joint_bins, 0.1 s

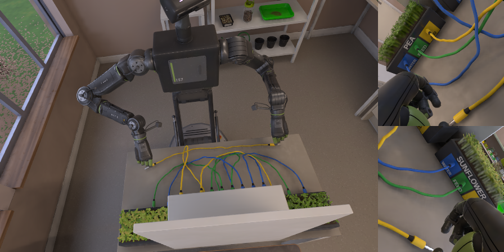R joints 17 68 -50 133 18 -64 48, 366 -261 59, 6 -18 -98, 96 28 1, 12, tips 17 27 107, 17 66 108, 6 43 74, -10 40 66, -22 39 60. L joints -33 37 25 130 37 -66 -4, 317 398 60, 3 18 -98, -99 15 0, 12, tips 17 -28 107, 17 -66 108, 6 -43 74, -10 -41 66, -22 -39 60. Torso joints 461. Base. Camera 830 13 1035, -55 -4 -83, 7 99 -10

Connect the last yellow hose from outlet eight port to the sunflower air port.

125 128 127 126 124 134 127 33 128 128 128 128 128 128 128 128 128 128 128 128 128 128 128 128 126 126 126 125 132 127 32 128 128 128 128 128 128 128 128 128 128 128 128 128 128 128 128 128 128 128
